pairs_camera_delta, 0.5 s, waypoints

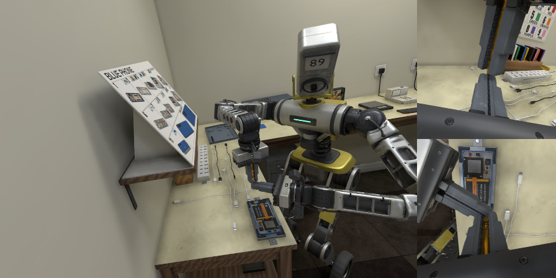R 155 138 709, 17 90 40, -94 26 -20, 9. L 166 165 719, -87 -6 49, 46 -43 77, 1. Base. Camera 612, -17 -90 -41

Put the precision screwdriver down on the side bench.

R: position x=+2 y=+1 z=+0 rotation rx=+0.0 ry=+0.0 rz=-0.1 grip=+15 | L: position x=+0 y=-1 z=+0 rotation rx=-0.2 ry=+0.1 rz=-0.5 grip=-1 | base forward=+0 left=+0 turn_left=+0.0
